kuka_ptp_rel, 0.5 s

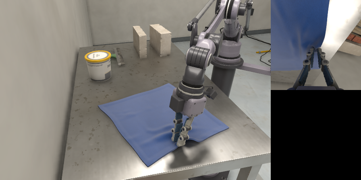R joints -5 59 98 -3 80 32, 691 41 28, 17 -5 -98, 45 89 4, 11. Camera 1103 192 460, -69 -50 -53, -57 82 -3

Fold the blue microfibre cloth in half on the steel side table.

PTP_REL {A1 -1.33, A2 9.98, A3 -10.76, A4 -0.95, A5 2.36, A6 2.04}
GRIP(33.0)
